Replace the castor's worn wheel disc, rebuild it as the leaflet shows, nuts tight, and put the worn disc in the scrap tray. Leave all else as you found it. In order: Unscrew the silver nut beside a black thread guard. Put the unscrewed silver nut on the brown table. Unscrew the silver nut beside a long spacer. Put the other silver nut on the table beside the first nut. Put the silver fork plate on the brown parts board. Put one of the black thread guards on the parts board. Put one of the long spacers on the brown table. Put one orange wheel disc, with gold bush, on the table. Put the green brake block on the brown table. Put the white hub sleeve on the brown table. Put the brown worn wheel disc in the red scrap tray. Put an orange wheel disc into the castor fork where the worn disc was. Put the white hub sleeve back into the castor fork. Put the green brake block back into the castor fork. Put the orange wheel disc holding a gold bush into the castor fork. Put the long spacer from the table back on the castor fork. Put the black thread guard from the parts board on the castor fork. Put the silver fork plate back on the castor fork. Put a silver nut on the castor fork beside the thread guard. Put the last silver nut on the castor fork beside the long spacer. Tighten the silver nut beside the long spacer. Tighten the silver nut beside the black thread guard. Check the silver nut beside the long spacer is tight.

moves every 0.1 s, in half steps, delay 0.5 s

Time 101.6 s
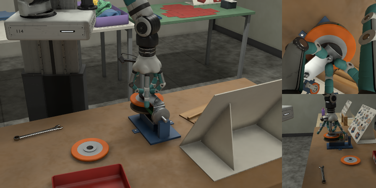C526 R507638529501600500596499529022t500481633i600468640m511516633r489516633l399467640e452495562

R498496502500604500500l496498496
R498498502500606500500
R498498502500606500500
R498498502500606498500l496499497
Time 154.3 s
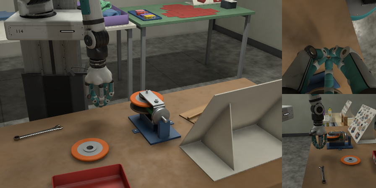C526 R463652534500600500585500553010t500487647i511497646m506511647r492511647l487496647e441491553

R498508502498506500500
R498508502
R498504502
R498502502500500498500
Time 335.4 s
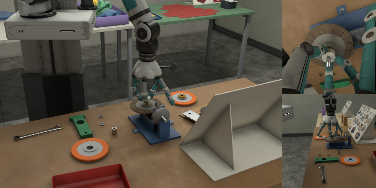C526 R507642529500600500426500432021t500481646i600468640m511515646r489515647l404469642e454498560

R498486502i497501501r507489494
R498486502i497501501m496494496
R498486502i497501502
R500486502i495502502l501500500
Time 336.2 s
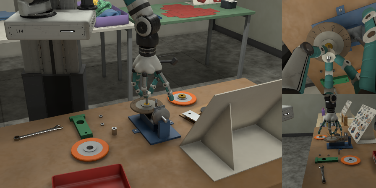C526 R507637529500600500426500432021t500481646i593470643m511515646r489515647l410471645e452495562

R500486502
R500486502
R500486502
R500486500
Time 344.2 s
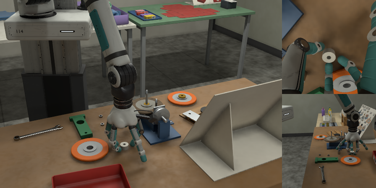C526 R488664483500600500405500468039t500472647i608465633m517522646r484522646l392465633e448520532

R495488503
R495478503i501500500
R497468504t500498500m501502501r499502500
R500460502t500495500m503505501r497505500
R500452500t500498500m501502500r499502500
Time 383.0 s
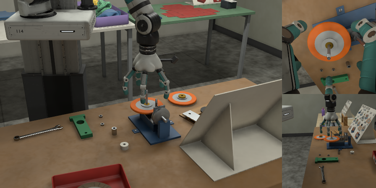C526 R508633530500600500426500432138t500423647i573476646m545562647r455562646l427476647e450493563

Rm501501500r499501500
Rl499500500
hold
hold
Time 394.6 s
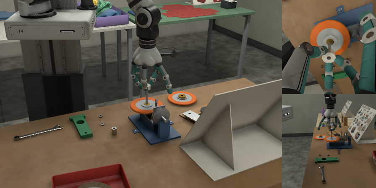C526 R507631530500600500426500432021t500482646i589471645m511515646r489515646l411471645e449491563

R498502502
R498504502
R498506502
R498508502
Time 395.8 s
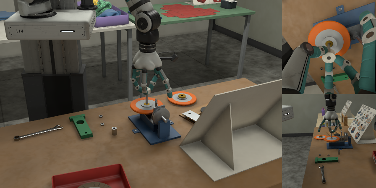C526 R507635530500600500426500432021t500482646i589471645m511515646r489515646l411471645e451494562

hold
hold
hold
R498500502
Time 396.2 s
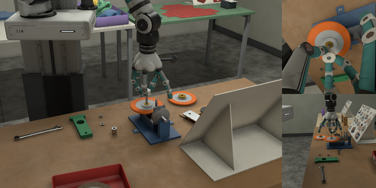C526 R507635530500600500426500432021t500482646i589471645m511516646r489515646l411471645e451494562

R498504502
R498508502
R498510502m494491495r508492495
R500510502
R500510502
R498510502
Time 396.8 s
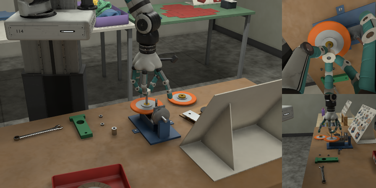C526 R507636530500600500426500432021t500482646i589471645m511516646r489515646l411471645e451494562

R498510502
R498508502
R498508502
R496510501
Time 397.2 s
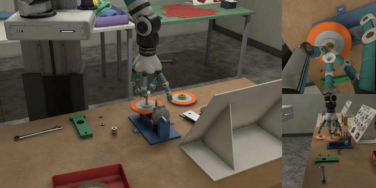C526 R507638530500600500426500432021t500482646i589471645m511515646r489516646l411471645e452496561

R496510501
R498510500m492491494r508492494
R498510500
R498508500
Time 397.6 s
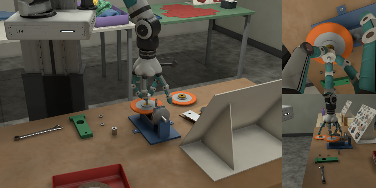C526 R507641530500600500426500432021t500482646i589471645m511515646r489516646l411471645e454497561

R498506502
R498506502
R498508502
R498506500
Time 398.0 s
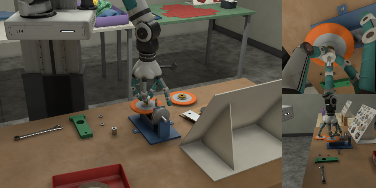C526 R507643530500600500426500432021t500482646i589471645m511515646r490515646l411471645e455499560

R498502500
R498502500
R496504501
hold
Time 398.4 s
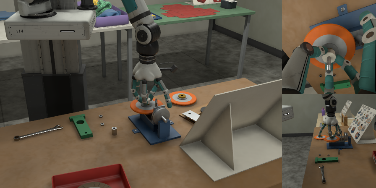C526 R507645530500600500426500432021t500482646i589471645m511515646r490515646l411471645e456500559

hold
R496500501t500508496m495495497r504495497
R496498501t500502499m499499499r501499499
Rt500499500m500501500r500501500
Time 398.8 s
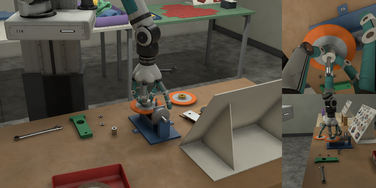C526 R507646529500600500426500432021t500482646i589471645m511515646r489515646l411471645e456500559

hold
Rm500501500r500501500
Rt500500499m501501500r499501500
Rt500497500m502503500r498503500
Rt500492500i510497495m504506500r495506500l490497495
Rt500490500i513496492m505507500r495507500l487496492
Rt500494500i516495490l487496492
Ri512496491l488496491
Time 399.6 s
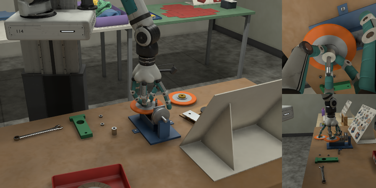C526 R507646529500600500426500432025t500479646i589471645m512516646r489517646l411471645e456500559

R498496502i510496492l491497493
R498490502i507497494l493498495
R498482502l496499497
R498470502l497499497
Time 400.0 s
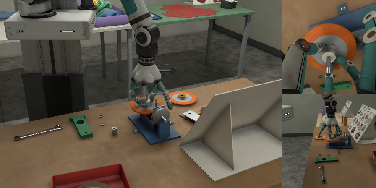C526 R507646529500600500426500432040t500471646i599468640m516522646r484522646l401468640e456500559

R500460500l498499498
R500450500r499500500
R494440499
R486428498
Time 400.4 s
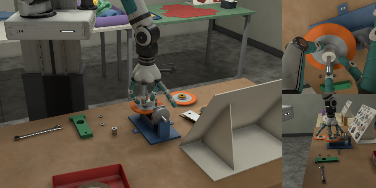C526 R507645529500600500426500432044t500470646i612463630m518524646r483524646l390464631e455499560

R468434496t500499500m501501500r499501500
R443458490
R419484488t500497500m502503500r498503500
R411498489t500496500m502503500r498503500
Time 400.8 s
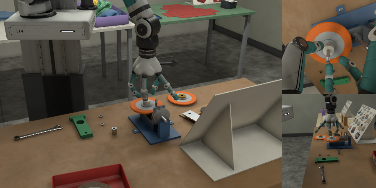C526 R507636529500600500426500432044t500470646i613463629m518524646r483524646l387463629e450493562

R410504491500502500500
R412504492500506500500t500496500m503504500r497504500
R413500490500508502500m502503500r498503500
R413500488500510502500t500496500m502504500r498504500
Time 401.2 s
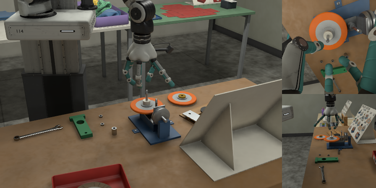C526 R498625527500600500426500432046t500469646i613463629m518525646r482525646l387463629e440485564

R411500485500510500500
R411502485498512500500
R409502487500512502500
R409504487500514502500
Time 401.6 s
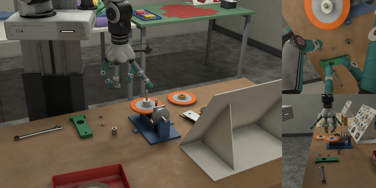C526 R479626525501600500424501435055t500464646i613463629m521529646r479529646l387463629e432480563

R419518488500514502500
R441544492500512500500
R462566497500512500500
R482576499498512502500
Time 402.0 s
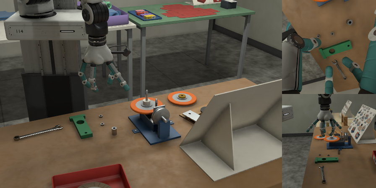C526 R461627522501600500419501441062t500461646i613463629m523532646r477532646l387463629e423477562

R492574501498510502500
R498568502500506500500
R498558502500504500500
R495544503498502500500
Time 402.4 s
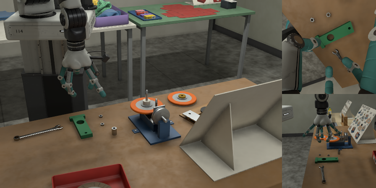C526 R446633519501600501414501449062t500461646i613463629m523532646r477532646l387463629e421480555

R498530502
R498520502
R498512502
hold
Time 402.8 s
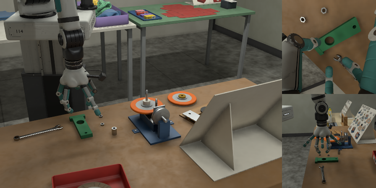C526 R444649519500600501411500455062t500461646i613463629m523532646r477532646l387463629e428490544

hold
hold
R498500502
R498504502t500501500m500499500r500499500
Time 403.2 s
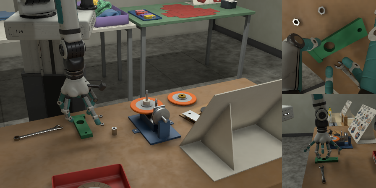C526 R444656519500600500411500455062t500461646i613463629m523532646r477532646l387463629e431495540

R498508502500502500500t500503499m499497499r501498499l501500501
R498512502t500501500m500499500r500499500l499500500
R498518502
R498522502
R500520502
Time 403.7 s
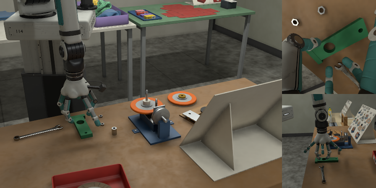C526 R444657519500600500411500455062t500461646i613463629m523532646r477532646l387463629e431495540

R500516502
R500510502
R498504502
hold
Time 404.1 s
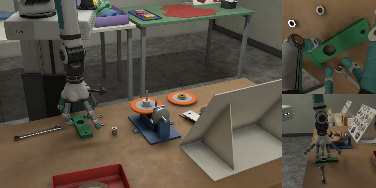C526 R444661519500600500410500456060t500462646i613463629m523531646r477531646l388464630e432498537

R496500501
hold
hold
Rt500501500m499499500l499500499
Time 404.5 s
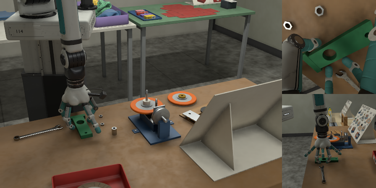C526 R444663519500600500410500456060t500462646i613463629m523531646r477531646l388464630e434501536

Rt500505500m497496500r503497500
Rt500508500m495494500r505494500
Rt500510500m494492500r506492500
Rt500502499m499498499r501499499
Rt500511495i498501502m494492496r505493496l500499500
Rt500520489i495502504m489484491r510486492l503501502
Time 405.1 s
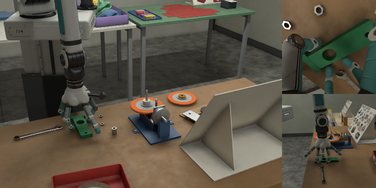C526 R444664519500600500410500456059t500463646i613463629m522530646r478531646l388464631e433501535

Rt500525486i494502505m486480488r513482490l506502505
Ri494502505l506502505
Rt500524487i494502505m489481490r510482491l506502505
Ri494502505m490481490r509482491l506502505
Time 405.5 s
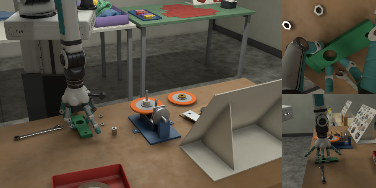C526 R444664519500600500410500456046t500469646i613463629m518525646r482525646l389464631e433501535

Ri494502504m491481490l506502504
Ri494502504l504501502
Ri495502503r508482491
Ri494502503l504501502
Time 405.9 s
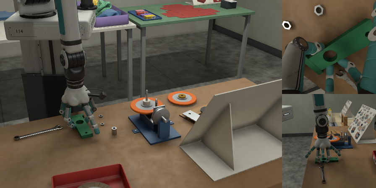C526 R444664519500600500410500456040t500472645i606466635m515524645r485524644l395466636e433501535

Rm491480490l506502503
Ri495502503m492480490l506502504
Ri495502502r508481491l505502503
R499494504
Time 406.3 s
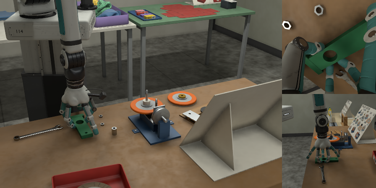C526 R444664519500600500410500456040t500472645i599468640m515524645r485524644l402468641e433501535

R499488504
R500476502
R500464502
R498452500m493479490r508481490l501500500
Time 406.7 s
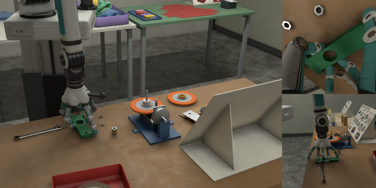C526 R444664519500600500410500456040t500472645i593470643m515524645r485523644l407470644e433501535

R496442499
R496432497
R498426500500502500500
R498420500m494479490r507481490l501500500
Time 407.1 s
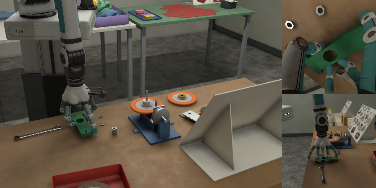C526 R445660519500600500410500456040t500472645i590470644m515524645r485523645l409471645e432497538

R498416502
R506416503
R517422508m495478490r507480490
R543446512
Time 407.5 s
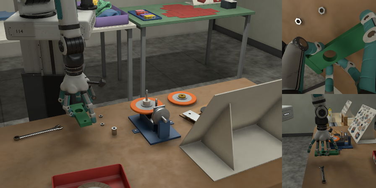C526 R444648519500600500410500456040t500472645i590470644m515524645r485523645l410471645e426487547

R567470513
R580488517
R582496518
R580500519500502498500
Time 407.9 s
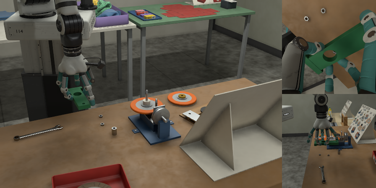C526 R445630519500600500410500457040t500471645i590470644m515523645r484523645l412471645e418477561

R580500517t500525486i499501501m496478490r506481490
R580500517
R581500515
R577500515500502498500
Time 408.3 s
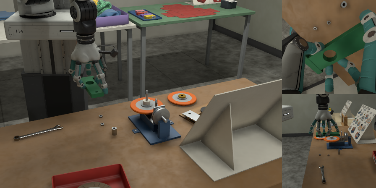C526 R460624522499600500410499457040t500471645i590470644m515523645r484523645l412471645e424477564

R577498513
R575496515t500524487m497478490r505481491
R572498516
R565504515
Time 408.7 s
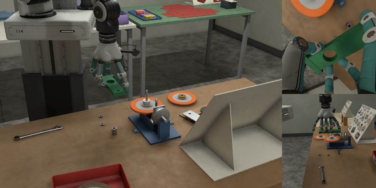C526 R478625526499600500409499458040t500471645i590470644m515523645r485523644l412471645e433481565

R553510512
R533516509
R520520505
R508516503t500525486m498478490r504481491
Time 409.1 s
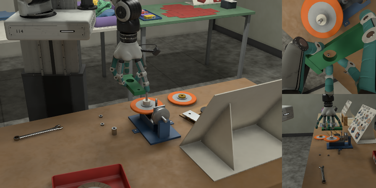C526 R495625528500600500409500458040t500471645i590470645m515523645r485523644l412471645e441485565

R502510502
R498504502
hold
hold
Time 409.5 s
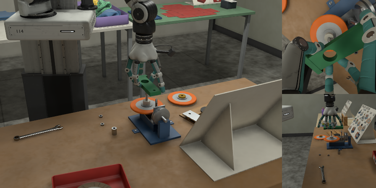C526 R505628531500600500409500458040t500471645i590470645m515523645r485523644l412471645e447489565

hold
Rt500525487m499478490r503480491
R498500502
R498502500
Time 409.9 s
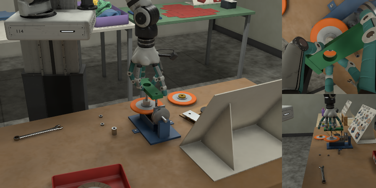C526 R506631531500600500409500458040t500471645i590470645m516523645r485523644l412471645e448490564

R498502500
R498502500
R498502500t500526485m500478491
R498502500
R500502502
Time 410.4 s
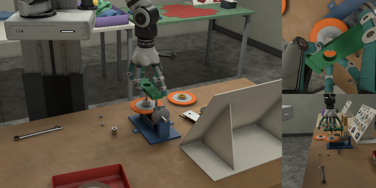C526 R506631531500600500409500458040t500471646i590470645m515523645r484522644l412471645e448491564

R500502502
R498502502
R496504499
R496506499
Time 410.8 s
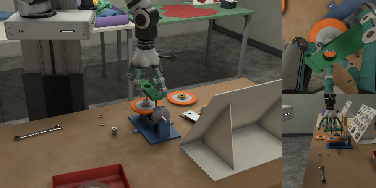C526 R506632530500600500409500458040t500471646i590470645m516522645r484522644l412471645e449491563

R498496502t500526486m501478491r502481492
R498494500
hold
hold
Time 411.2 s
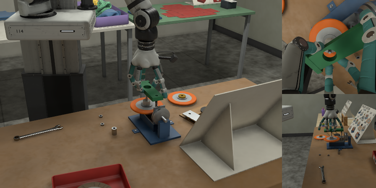C526 R506633530500600500409500458040t500471646i590470645m516522645r484522644l412471645e449492563

hold
hold
Rm502478492
hold
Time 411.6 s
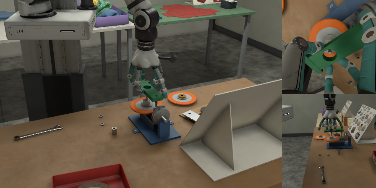C526 R506633530500600500409500458040t500471646i589469645m516522645r484522644l412471645e449492563

R498498502
R498500502
R498502502
R498504502
R498504502
R498506502
R498506502m503477491r501481492
R498506502
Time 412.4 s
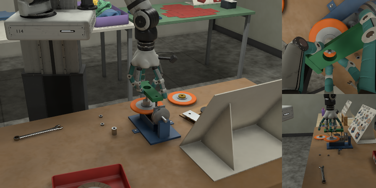C526 R506633530500600500409500458040t500471646i589469645m516522645r484522645l412471645e449492563

R498506502
R498506502
R498506502
R498506502
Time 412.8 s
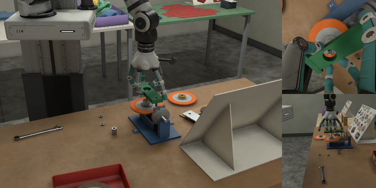C526 R506635530500600500409500458040t500471646i589469645m516522645r484522644l412471645e450493563

R498508502
R498496502
hold
hold
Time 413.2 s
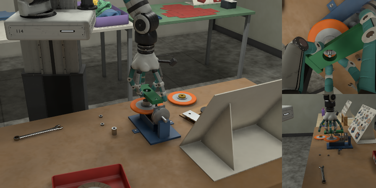C526 R506636530501600500409500458040t500471646i590469645m516522645r484522645l412471645e451493562

hold
hold
Rm504478492
hold
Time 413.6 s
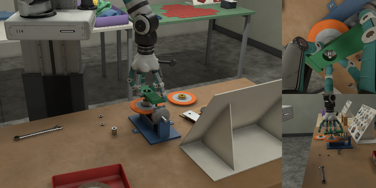C526 R506636530501600499409500458040t500471646i589469645m516522645r484522645l412471645e451493563

R496496501504502503500
R496496501506502503500
R498496500506500503500
R498494502506500503500
R498494502506500503500
R498496500
